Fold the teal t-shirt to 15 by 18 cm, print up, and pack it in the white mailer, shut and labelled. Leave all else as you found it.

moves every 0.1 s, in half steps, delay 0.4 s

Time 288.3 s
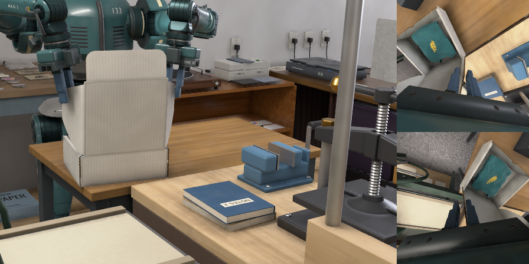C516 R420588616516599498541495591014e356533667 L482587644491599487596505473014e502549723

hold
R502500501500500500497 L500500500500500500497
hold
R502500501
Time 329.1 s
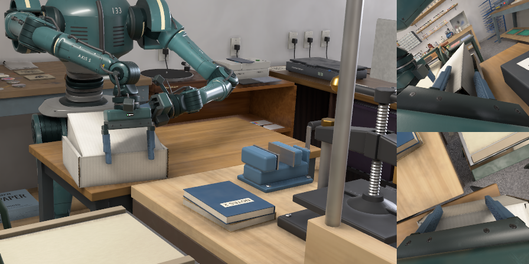C516 R458626619509597479408500461100e391555669 L448609664415515450472568568053e521601763

L501500498500500500497
hold
hold
L500502500504498501500
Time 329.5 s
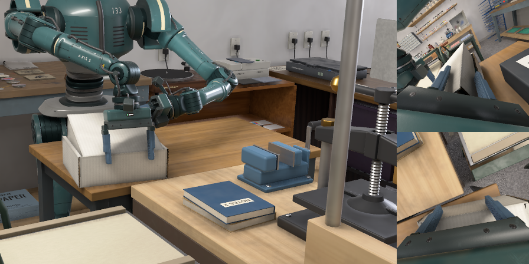C516 R458626619509597479408500461100e391555669 L448610664415515450472569567056e521602763

L499504502511498505506
L498506503516500508500e508488498
L498504506519500508504
L498504506522500507500
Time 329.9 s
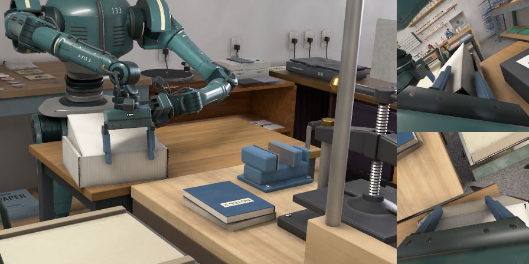C516 R458626619509597479408500461100e391555669 L448610664415515450472568567054e521602763

L497506508522500510500
L497508508524500511500
L497508508527500510500
L497506505527500510500
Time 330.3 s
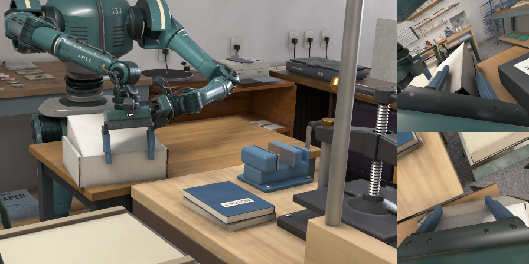C516 R458626619509597479408500461100e391555669 L448611665414517451469558575063e523599762

L497508505527500510500
L498508503524500511500
L498510503522500510500
L498510503519500508500
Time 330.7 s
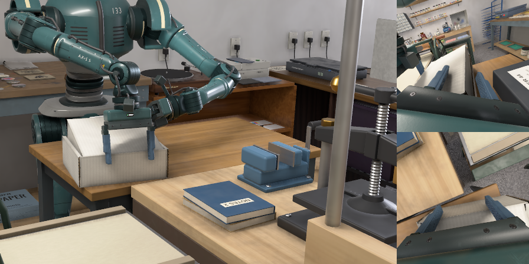C516 R458626619509597479408500461100e391555669 L447612667413519455465541584063e524597762

L499510502516500505500
L499508502511500505500
L500506500509500504500
hold
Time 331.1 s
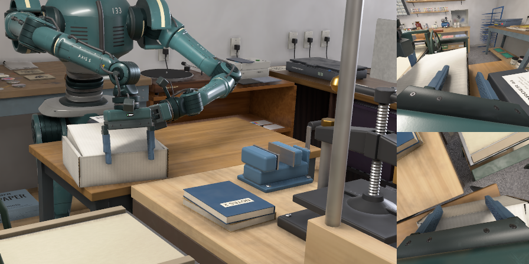C516 R458626619509597479408500461100e391555669 L447614667411520458463523590063e524596760

L500502500
hold
hold
L500506500502500501500
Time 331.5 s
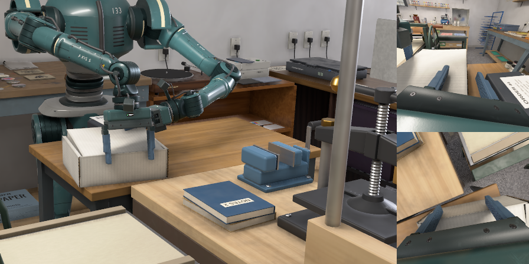C516 R458626619509597479408500461100e391555669 L447615667411520460462515591063e523596760

L500508500503500502500
L500508500506500502500
L500508500506500502500
L500508500504500501500
L500508500504500501500
L500508500
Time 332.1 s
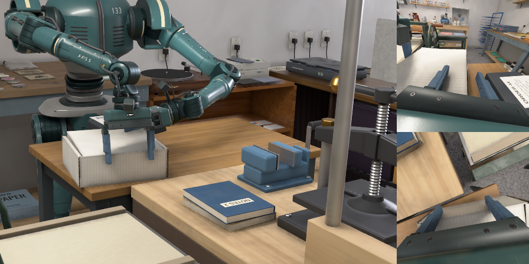C516 R458626619509597479408500461100e391555669 L447616668411520460462513591063e523597760

L500506500502500501500
L500506500
hold
L500504500
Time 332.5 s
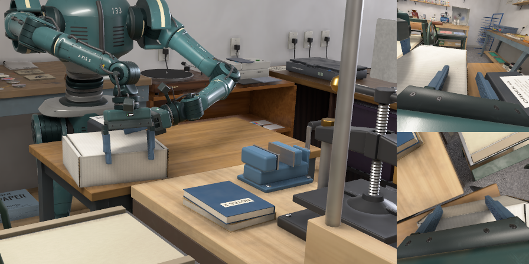C516 R458626619509597479408500461100e391555669 L447617668410521461462510592063e523597760

hold
hold
hold
L500504500
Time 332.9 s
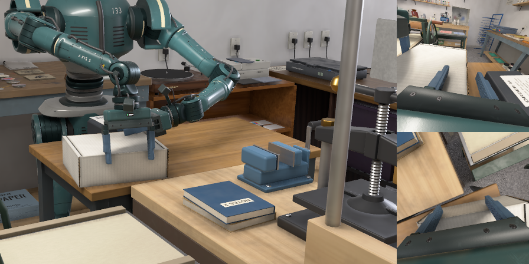C516 R458626619509597479408500461100e391555669 L447618668410520461462510592063e522598760

hold
L500504500
hold
hold
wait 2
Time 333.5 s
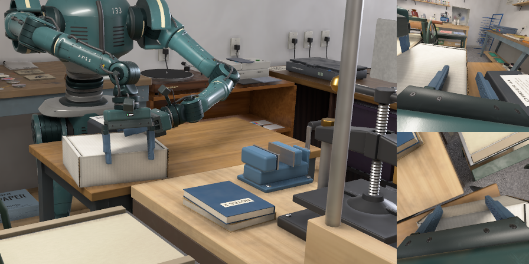C516 R458626619509597479408500461100e391555669 L447618668410520461462510592063e522598760

L500498500
L500494500
L501488498
L501482498
L504478501
L509476504
L517478506
L516482508
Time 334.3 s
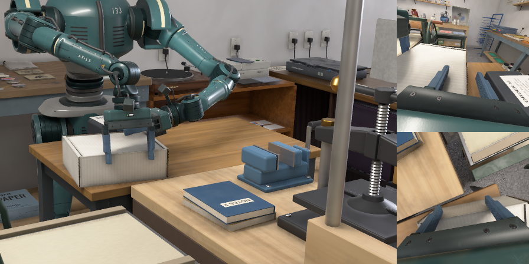C516 R458626619509597479408500461100e391555669 L447617668410520461462510592063e523597760

L510488507
hold
hold
hold
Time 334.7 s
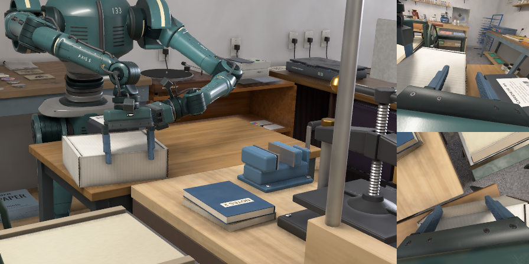C516 R458626619509597479408500461100e391555669 L449612669410520461462510592063e525594761

L513498513510498507497
L526494529522494514493
L533492538525492516500
L527494539525494516497
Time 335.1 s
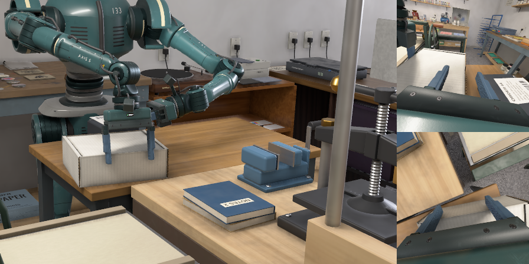C516 R458626619509597479408500461100e391555669 L450611669410520461462510592063e526594762

L523496539525494516500
L519496541525494516497
L516496541525494516500
L512498541527494517497
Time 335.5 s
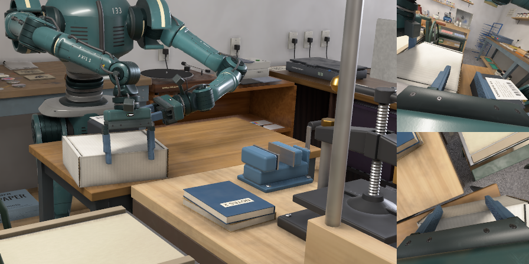C516 R458626619509597479408500461100e391555669 L456610676410518460458490590053e530592770

L507500540529494519500e514484538
L505500544530492520496
L504500545532492521500
L501504550532492521497
